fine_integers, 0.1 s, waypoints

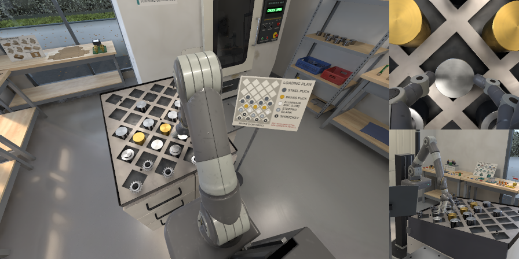R 610 -95 51, 39 0 -92, -1 -100 0, 68, tips 0 -46 176, 30 126 156, 0 45 178, -30 126 155. Base. Head -27 48. Camera 11 121 797, 60 -31 -74, -45 -89 0
60955,-9542,5149,30766,-140,6269,6785,0,-4599,17557,3034,12616,15561,0,4516,17784,-3034,12585,15533,0,0,0,-4721,8335

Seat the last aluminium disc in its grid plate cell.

60821,-9518,5142,30752,-64,6222,5354,0,-3801,17457,3034,12661,15547,0,3213,17583,-3034,12592,15525,14,2,10,-4601,8267
